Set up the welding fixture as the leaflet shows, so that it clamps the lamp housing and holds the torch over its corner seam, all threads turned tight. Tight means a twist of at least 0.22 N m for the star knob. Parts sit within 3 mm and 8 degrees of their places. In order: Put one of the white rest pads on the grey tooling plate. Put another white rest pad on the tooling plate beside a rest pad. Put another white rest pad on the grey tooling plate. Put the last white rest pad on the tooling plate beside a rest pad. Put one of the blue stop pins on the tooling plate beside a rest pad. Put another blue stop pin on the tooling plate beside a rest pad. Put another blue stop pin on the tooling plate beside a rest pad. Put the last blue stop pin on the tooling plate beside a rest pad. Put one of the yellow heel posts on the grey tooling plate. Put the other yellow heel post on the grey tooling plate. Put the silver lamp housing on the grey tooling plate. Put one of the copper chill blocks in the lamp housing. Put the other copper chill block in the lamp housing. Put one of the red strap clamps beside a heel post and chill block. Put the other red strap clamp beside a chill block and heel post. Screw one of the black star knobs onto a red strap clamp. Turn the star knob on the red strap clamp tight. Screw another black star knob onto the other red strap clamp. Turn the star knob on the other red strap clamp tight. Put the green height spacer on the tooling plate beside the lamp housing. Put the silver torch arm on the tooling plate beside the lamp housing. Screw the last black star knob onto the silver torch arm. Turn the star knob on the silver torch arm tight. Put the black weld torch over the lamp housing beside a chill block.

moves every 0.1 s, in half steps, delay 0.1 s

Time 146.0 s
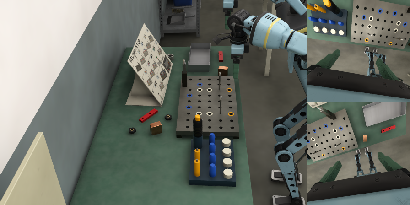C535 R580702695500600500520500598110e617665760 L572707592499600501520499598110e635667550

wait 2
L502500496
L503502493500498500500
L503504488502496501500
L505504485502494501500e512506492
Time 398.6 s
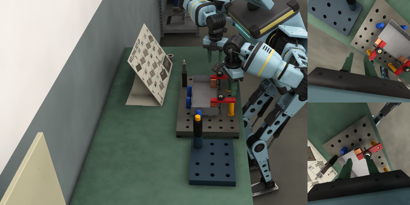C535 R558737671499600499594501466040e533685744 L567730588499600498478502598032e634705559

R435462578500464500520
R435468578502464501500
R433472577502464501500
R433472577502464501500
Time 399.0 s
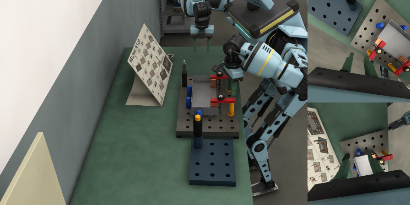C535 R543729688499600499600501493060e530687763 L567730588499600498478502598032e634705559

R432474579502464501500
R432476579500464500500e507502578
R432478579501462498500e515490579
R432478579502462501500e516492566
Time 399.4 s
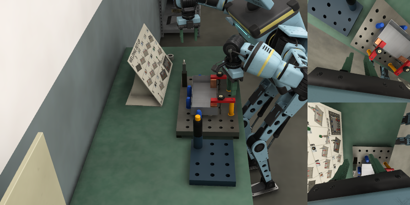C535 R530725703499600499598501517060e530688777 L567730588499600498478502598032e634704559

R431482581502462501500e520494568
R431482581502462501500e521492560
R432482579500464500500e520496553
R432486579500464500500e521494547
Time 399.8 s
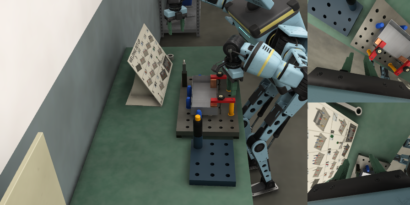C535 R513720724500600499588501548060e536687794 L567730588499600498478502598032e634704559

R429486580501462503500e518498539
R431488581501462503500e517496531
R431490581502462501500e516494527
R432492579500462500500e511500520
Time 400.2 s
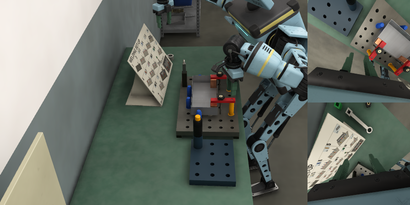C535 R498717742499600500571501571060e540686802 L567730588499600498478502598032e634704559

R432494579500462500500e505504513
R429498580502462501500
R429500580501462503500
R429506580501462503500
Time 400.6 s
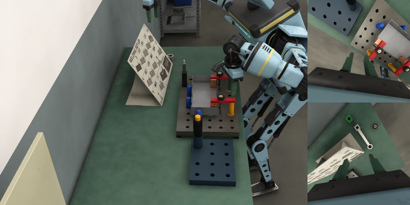C535 R482716759500600499548501588060e540687804 L567730588499600498478502598032e634704559

R431510581502462501500
R432518579502462501500
R434528574502464501500
R448548558502472501500
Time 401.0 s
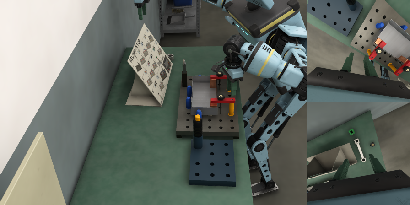C535 R468720777500600499521501598060e537690799 L567730588499600498478502598032e634704559

R463564538501480503500
R480562520
R493548506
R499526497
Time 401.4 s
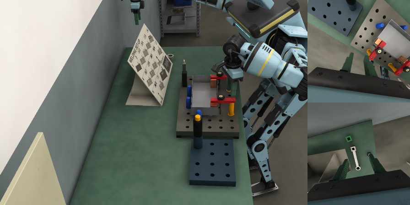C535 R463733783500600499512501599060e536695800 L567730588499600498478502598032e634704559

R501508498500500500500
hold
hold
B500500501
B500500511
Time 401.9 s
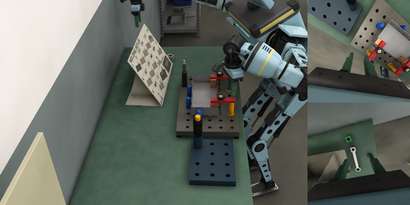C535 R463734782500600499512501599060e536696800 L567730588499600498478502598032e634704559

B500501528
B501501544
B501501550
B501501545
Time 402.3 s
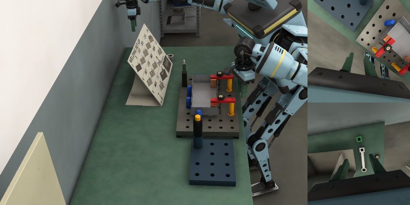C535 R455734761500600499501501600060e526696787 L581730579499600498467502594032e651704559

B500500531
B500500512
hold
hold
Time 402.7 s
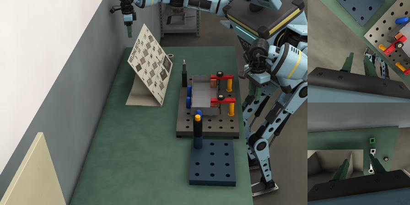C535 R452734750500600500495500600060e521696781 L588730576499600498462502592032e659704560

hold
hold
hold
R498506519500502500492
R493514541
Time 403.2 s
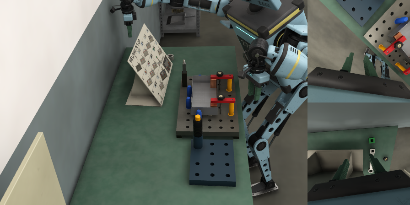C535 R452734751500600499495501600060e521696782 L588730576499600498462502592032e659704560

R490524566500504500500
R488532580500506500500
R489538574500506500500
R492546553500504500500
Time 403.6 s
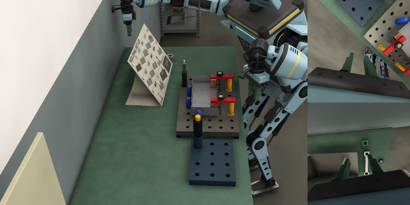C535 R450740766500600499499501600052e523700788 L588730576499600498462502592032e659704560

R495568526
R499586508
R500596500
R500594500
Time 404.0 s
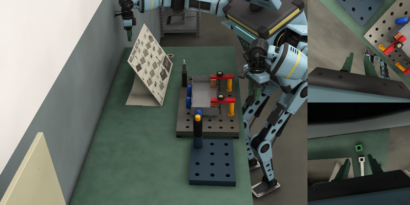C535 R449756771500600499500501600052e523708791 L588730576499600498462502592032e659704560

R500574500
R500550500
R500526500
hold
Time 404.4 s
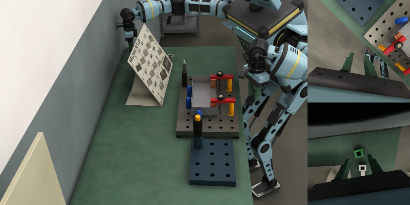C535 R449771771500600499500501600052e523713791 L588730576499600498462502592032e659704560

hold
hold
R500512500500502500500
R498526499
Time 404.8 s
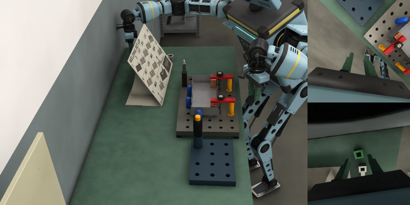C535 R449771771500600499501501600052e523713792 L588730576499600498462502592032e659704560

R498540499503502499500
R498546499503504499500
R500540500500502500500
R500530500
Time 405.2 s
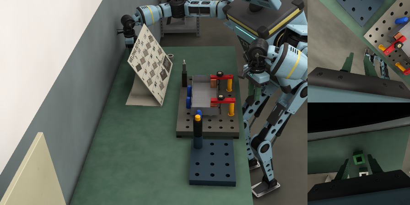C535 R449781771500600500503500600052e523717790 L588730576499600498462502592032e659704560

R500518500
R500510500
hold
hold
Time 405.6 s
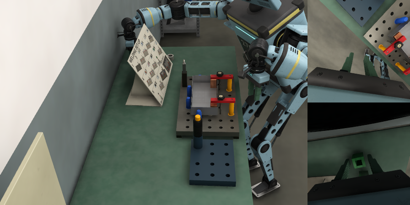C535 R449783771500600500503500600052e523719789 L588730576499600498462502592032e659704560

R500500500500500500470
hold
hold
hold
hold
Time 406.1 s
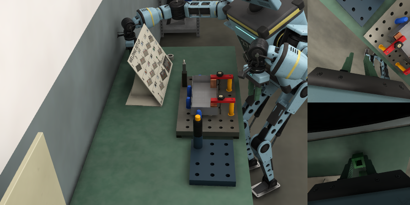C535 R449783771500600500503500600031e523719789 L588730576499600498462502592032e659704560

hold
R500496500
R500480500
R500456500
R501428498
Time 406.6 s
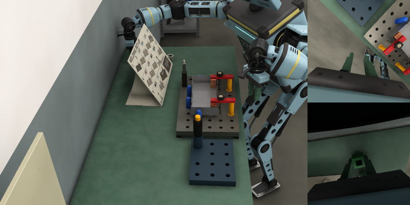C535 R449780771500600500503500600031e523716790 L588730576499600498462502592032e659704560

R500406500
R500396500e504452502
R503394499e500448496
R512400499
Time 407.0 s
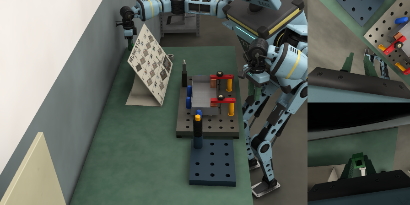C535 R449760771500600500503500600031e523707791 L588730576499600498462502592032e659704560

R525410498
R552426497
R577440495500502500500
R591452492
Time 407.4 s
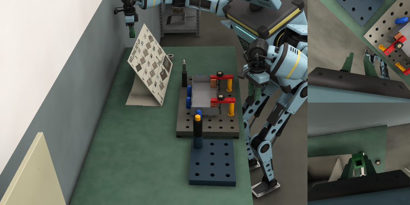C535 R457741770499600500503500600031e529701800 L588730576499600498462502592032e659704560

R599458485499502497500
R601466479
R601470475
R599472470499502497500
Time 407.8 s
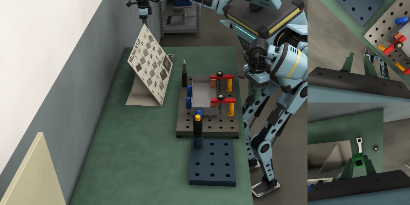C535 R479732767499600501504499600031e538701813 L588730576499600498462502592032e659704560

R598474463e524492524
R597476455499502497500
R592478447
R588482436499502497500
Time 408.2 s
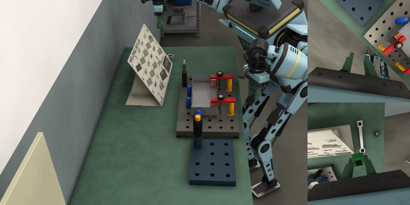C535 R500727758499600500506500600031e542699817 L588730576499600498462502592032e659704560

R582482429
R573484421499502497500e476472465
R564488410e468466453
R554490404500502500500e461464439
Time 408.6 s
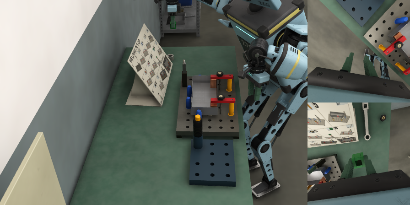C535 R515723745499600501507500600031e539696813 L588730576499600498462502592032e659704560

R543492399e458464427
R534496395499502497500e459466416
R524498392e462468409
R516500391498502499500e466472399
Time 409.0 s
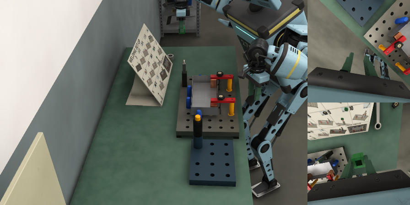C535 R526722720500600501508499600031e528686791 L588730576499600498462502592032e659704560

R509504392e473476403
R500508393497502501500
R493510392
R489518392500502500500
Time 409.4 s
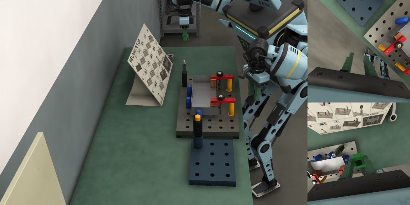C535 R527723696500600500510500600031e523682769 L588730576499600498462502592032e659704560

R485524397
R485536417e497510424
R487548440e497516448
R492552468e494524475
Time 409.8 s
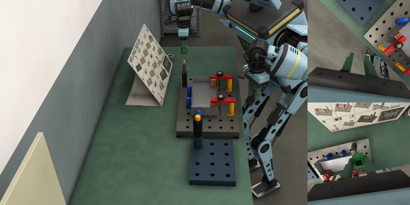C535 R524729676500600501511499599031e522684751 L588730576499600498462502592032e659704560

R496548489e494520495
R500530500498502499500e496512505
Re498504504
R499502502500500500500
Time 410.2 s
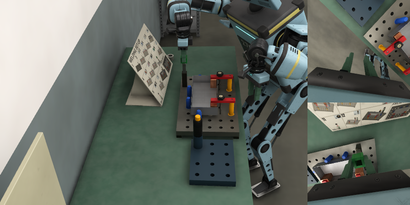C535 R524737674500600500511500599031e521687750 L588730576499600498462502592032e659704560

hold
hold
R499500502
R499502502
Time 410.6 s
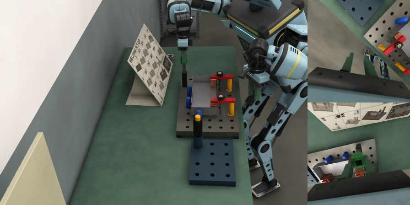C535 R523737674500600500511500599031e521687751 L588730576499600498462502592032e659704560

R499506502
R499510502
R500510500
R500510500
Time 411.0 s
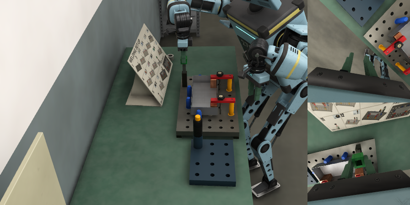C535 R523739674500600500511500599031e520688751 L588730576499600498462502592032e659704560

R500510500
R500510500
R500510500
R500510500
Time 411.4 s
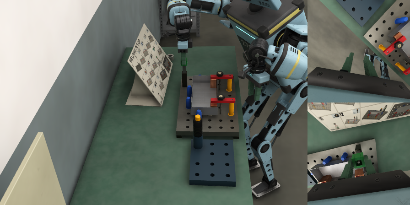C535 R523741674500600500511500599031e520690751 L588730576499600498462502592032e659704560

R500510500
R500510500
R500512500
R500510500
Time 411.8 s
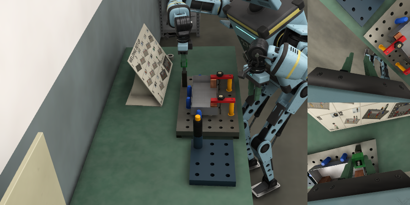C535 R523743674500600500511500599031e520691751 L588730576499600498462502592032e659704560

R500510500
R500510500
R500510500
R500510500
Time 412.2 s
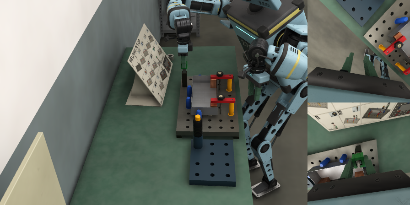C535 R523746674500600500511500599031e519692751 L588730576499600498462502592032e659704560

R500510500
R500510500
R500510500
R500510500
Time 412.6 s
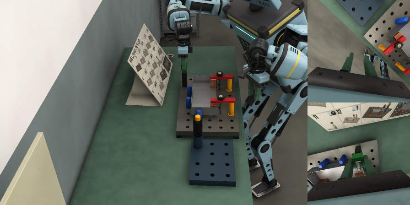C535 R523748674500600500511500599031e519693751 L588730576499600498462502592032e659704560

R500510500
R499510502
R500510500
R500510500
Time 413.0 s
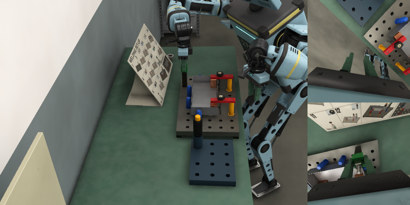C535 R523750674500600500511500599031e519694751 L588730576499600498462502592032e659704560

R500512500
R500510500
R500506500
hold
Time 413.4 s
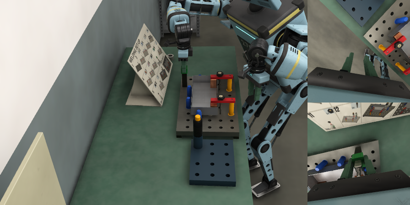C535 R523752674500600500511500599031e518695751 L588730576499600498462502592032e659704560

hold
R500500500
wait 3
R500500500500500500510
hold
hold
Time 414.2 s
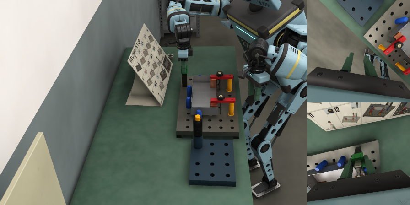C535 R523752674500600500511500599039e518695751 L588730576499600498462502592032e659704560

hold
R500494500
R500478500
R500456500
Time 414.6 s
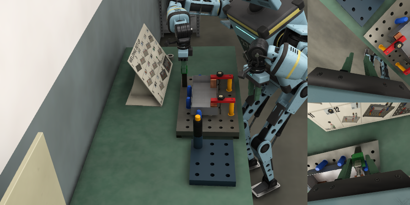C535 R523750674500600500511500599041e519694751 L588730576499600498462502592032e659704560

R499430502
R501412512500508500500
R506414540500528500500
R508426569500548500500e513456565
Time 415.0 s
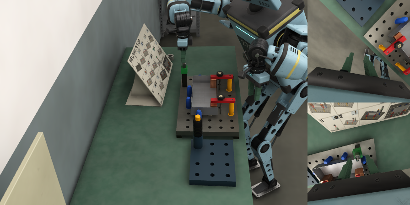C535 R524733678500600500521500598041e521686755 L588730576499600498462502592032e659704560

R507446588501560498500e515464583
R504462594501568498531e518476593
R500474594500570500500e520486592
R496478592500570500500
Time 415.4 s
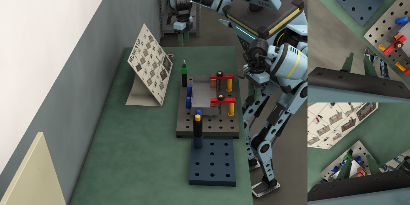C535 R525724698499600499565501576059e525680775 L588730576499600498462502592032e659704560

R492484593501570498500
R485488588503570499500
R481492586503570499500
R479494582500568500500e532510571
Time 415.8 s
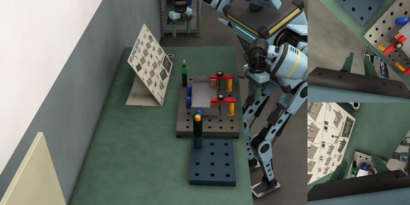C535 R522721718500600499595501532072e530682793 L588730576499600498462502592032e659704560

R473496580500570500500e534508566
R469498578500570500500
R464500576501568498500
R458502575503570499500
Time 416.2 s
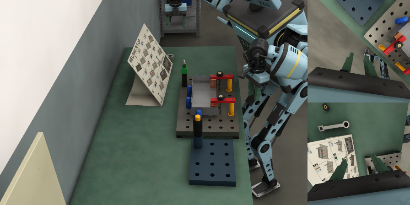C535 R515720735500600499598500479072e538686807 L588730576499600498462502592032e659704560

R455504572502570501500
R451506570502570501500
R446508568500570500500
R440510565500568500500e515512520
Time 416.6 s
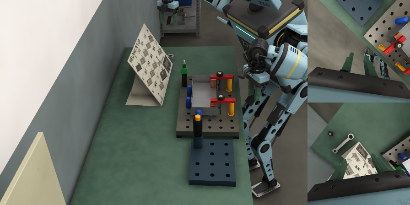C535 R505721751500600499573499432072e542691814 L588730576499600498462502592032e659704560

R437514564502568501500e511506514
R434516560502568501500
R428522558502570501500
R425528556502570501500
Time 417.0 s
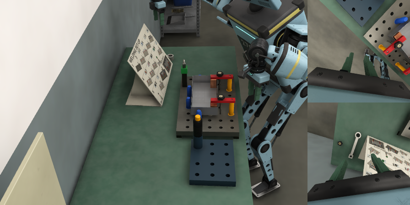C535 R492724763500600499534499406072e543692816 L588730576499600498462502592032e659704560

R423536551501566503500
R430548543501556503500
R455566526500534500500
R477584512500516500500e498522504
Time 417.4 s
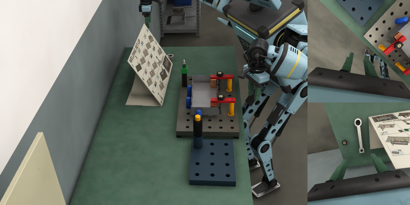C535 R476736774500600499487499401072e540696814 L588730576499600498462502592032e659704560

R492602503501506503500e504526511
R498612499e502530510
R500612500e499530506
R500600500e496524500
